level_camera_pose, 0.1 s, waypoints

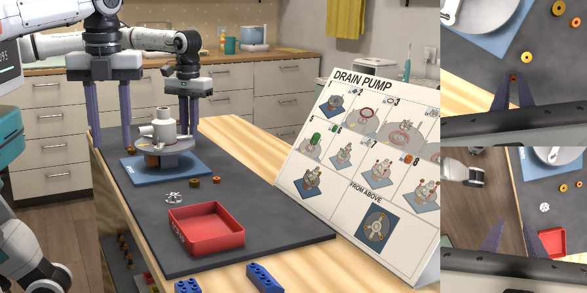R -208 258 808, 0 100 0, 100 0 4, 44. L -88 371 1201, 0 100 0, -89 0 46, 16. Camera 416, 0 32 95, 100 0 0
R448565452500600500600500504044 L478593550500600500411500546016

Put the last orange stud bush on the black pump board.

R448565452500600500600500505044 L478597551500600500411500546012
